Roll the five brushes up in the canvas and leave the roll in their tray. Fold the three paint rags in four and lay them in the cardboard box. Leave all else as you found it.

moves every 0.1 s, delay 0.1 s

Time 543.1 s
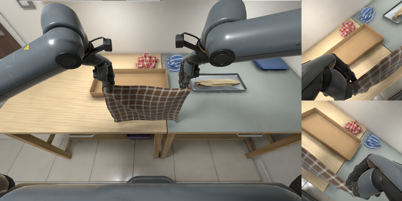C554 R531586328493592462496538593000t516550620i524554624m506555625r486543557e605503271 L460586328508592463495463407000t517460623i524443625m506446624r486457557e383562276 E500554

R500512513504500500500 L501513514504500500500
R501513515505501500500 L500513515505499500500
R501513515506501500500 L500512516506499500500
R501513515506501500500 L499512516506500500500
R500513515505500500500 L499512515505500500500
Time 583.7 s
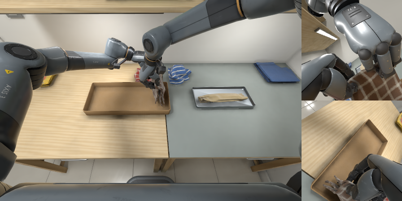C554 R506612354550585515413550503002t515539623i525559625m506557625r486543556e561508304 L504611374550586492414550505002t519458622i525439625m506439626r486457557e422550310 E500554

R508510499 L508511500
R508510499e507507503 L508511500
R504511500e506511505 L504512500
R500512500e502511505 L500513499
R498513500 L497513500
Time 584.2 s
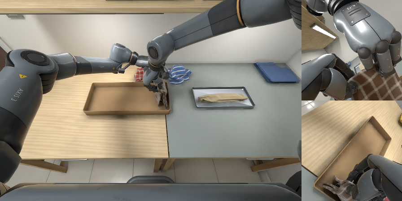C554 R510618354550585515413550503002t515539623i525559625m506557625r486543556e563512306 L507617374550586492414550505002t519458622i525439625m506439626r486457557e425555311 E500554

R496512500 L495513500
R492512500 L493513500
R489513500500500499500 L490512501500500499500
R487513500 L488513500
R486512500500500499500 L487513500500500499500
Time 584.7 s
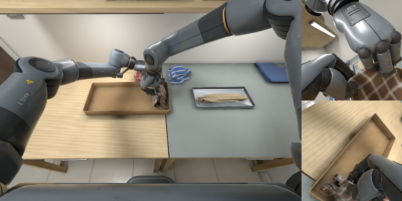C554 R506625354551585515414551503002t515539623i525559625m506557625r486543556e560517308 L504624375551586493414551505002t519458622i525439625m506439626r486457557e426560310 E500554

R486512499500500499500 L487512500500500498500
R488512499500500499500 L487512500
R489512500500500499500 L488512500500500499500
R489512500500500499500 L488513500500500499500
R489512500500500499500 L489512500
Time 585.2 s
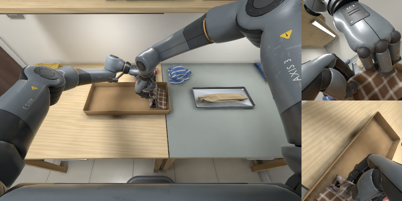C554 R499631354552584514415553503002t515539623i525559625m506557624r486543556e552522310 L497631375553585493415553505002t519458622i525439625m506439626r486457557e425565309 E500554

R489512499501500498500 L490512500500500499500
R489511500 L490511500
R490511500500500499500 L489511500500500499500
R491511500500500499500 L490510500500500498500
R490511499500500499500 L491511499
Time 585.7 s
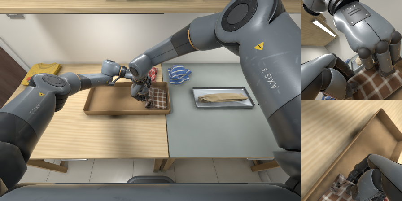C554 R494638354555583514416555503002t515539623i525559625m506557624r486543556e545528312 L491637375554584492416555505002t519457622i525439625m506439626r486457557e427571307 E500554

R489511499 L490511499
R489511499500500499500 L490510500500500499500
R491511499 L491511500
R493510500e494512501 L493511501500500499500e517515495
R495510500501500499500e497513501 L494512499e518514496
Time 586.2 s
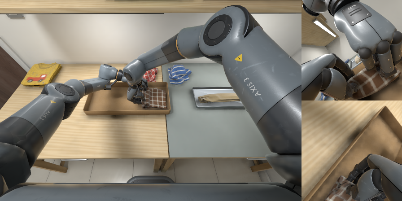C554 R489643354556582514417556503002t515539623i525559625m506557624r486543556e539534312 L486643375556582492418557504002t519457622i525439625m506439626r486457557e431578305 E500554

R495510500e497514501 L496508499e516514496
R494508500500500499500e496513500 L497506499501500499500e510507498
R494507500e496512500 L496506499e504499501
R496505499 L496505499e500496502
L498502500
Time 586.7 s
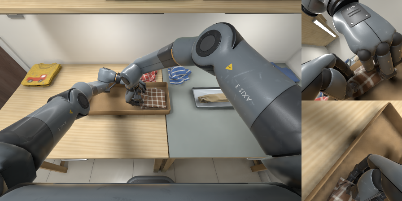C554 R486648354557581514418557503002t515539623i525559625m506557624r486543556e537541312 L484647374557582493418558505002t519457622i525439625m506439626r486457557e437583304 E500554

hold
hold
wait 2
R500501501
hold
hold
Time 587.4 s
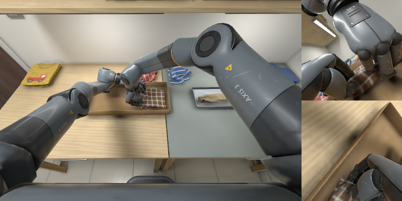C554 R486648354557581514418557503002t515539623i525559625m506557624r486543556e537542312 L484648374557582493418557505002t519457622i525439625m506439626r486457557e437582304 E500554

hold
R505491500e509494502 L503494501e494488505
R509483500500500501500e518488503 L507486502499500501500e483472511
R511478500500500502500 L511478502e479465511
R512479499 L512476500501501501500e481469508
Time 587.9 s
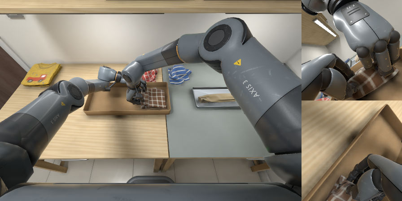C554 R488644354556582514417556503002t515539623i525559625m506557624r486543556e541539312 L486644375556582492418557504002t519457622i525439625m506439626r486457557e434577306 E500554

R511478499500500501500 L511477499501501502500e484474505
R511479499500500501500 L511478499e487479503
R512478500500500501500 L512477500500500501500e490479502
R514476501499500502500 L513476500500500501500
R515474501 L514475500500500502500
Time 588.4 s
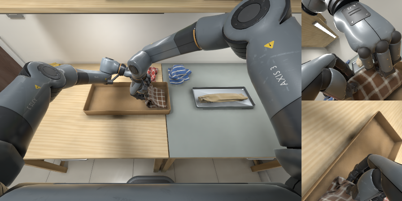C554 R494632354554583515416554503002t515539623i525559625m506557624r486543556e549529312 L492632375554584493416554505002t519457622i525439625m506439626r486457557e426563309 E500554

R515474500500500501500 L515475499
R514474500500500501500 L516474499500500501500
R514475500500500502500 L515475499500500501500
R515476500 L515475500500500502500
R516477500499501501500 L515475500
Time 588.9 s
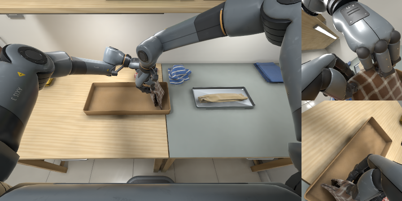C554 R502619354551585515414551503002t515539622i525559625m506557625r486543556e560520309 L500618374551586493415552505002t519457622i525439625m506439626r486457557e424552311 E500554

R516480499499501501500 L516478500
R516483499 L516483500
R517486500 L517486499
R518488500 L518487500
R520493499 L519493500500500500500
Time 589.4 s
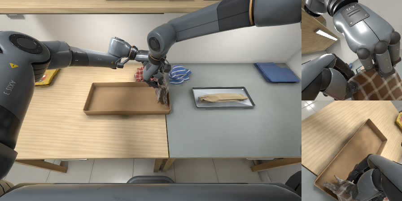C554 R511609354550586514413550503002t515539622i525559625m506557625r486543556e570514305 L509608374550586493414551505002t519458622i525439625m506439626r486457557e426545311 E500554

R521499499 L521499499
R521503500 L522502499
R521503501 L522503499e515502504
R521502500 L521502499
R521502500 L522501499
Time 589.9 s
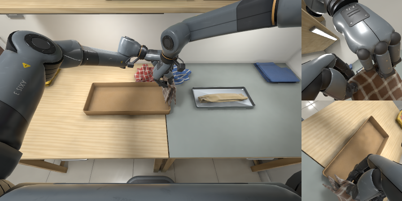C554 R522609354550586514413550503002t515539622i525559625m506557625r486543556e579513302 L520608374550586492414551505002t519458622i525439625m506439626r486457557e433546313 E500554

R522502500 L522501499
R521502500 L520502500
R514506499 L513505500
R506510499 L506509500
R501512500 L502512500
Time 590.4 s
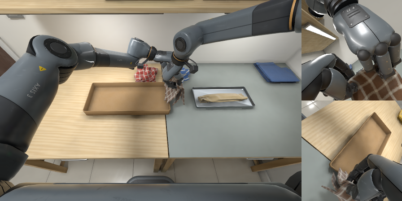C554 R531611354550586514413550503002t515539622i525559625m506557625r486543556e585514299 L529610374550586493414551505002t519458622i525439625m506439626r486457557e440548314 E500554

R500512500 L501513500
R502512500 L502512500
R503511500 L503511500
R502507500 L502507500
hold
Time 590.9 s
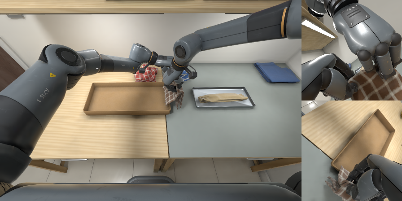C554 R532618354550585514414550503002t515539622i525559625m506557625r486543556e585517301 L530617374550586493414551505002t519458622i525439625m506439626r486457557e443554313 E500554

hold
L500500499
hold
hold
hold
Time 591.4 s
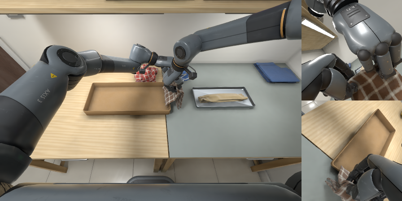C554 R532618354550585514413550503002t515539622i525559625m506557625r486543556e585517301 L531617374550586493414551505002t519458622i525439625m506439626r486457557e443554313 E500554

hold
hold
hold
hold
hold
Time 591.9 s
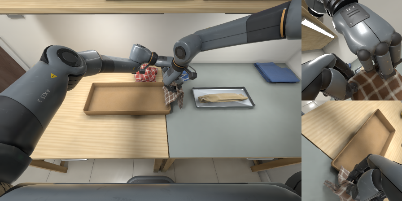C554 R532618354550585514413550503002t515539622i525559625m506557625r486543556e585517301 L531617374550586493414551505002t519458622i525439625m506439626r486457557e443554313 E500554

hold
hold
hold
hold
hold
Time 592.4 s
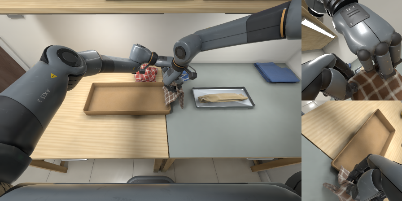C554 R532618354550585514413550503002t515539622i525559625m506557625r486543556e585517301 L531617374550586493414551505002t519458622i525439625m506439626r486457557e443554313 E500554

hold
hold
hold
hold
hold
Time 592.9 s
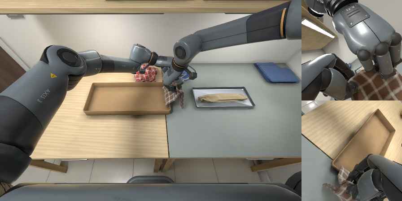C554 R532618354550585514413550503002t515539622i525559625m506557625r486543556e585517301 L531617374550586493414551505002t519458622i525439625m506439626r486457557e443554313 E500554

hold
hold
hold
hold
hold
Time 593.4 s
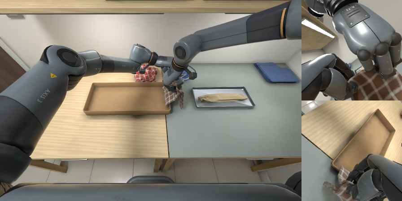C554 R532618354550585514413550503002t515539622i525559625m506557625r486543556e585517301 L531617374550586493414551505002t519458622i525439625m506439626r486457557e443554313 E500554

hold
hold
hold
hold
hold
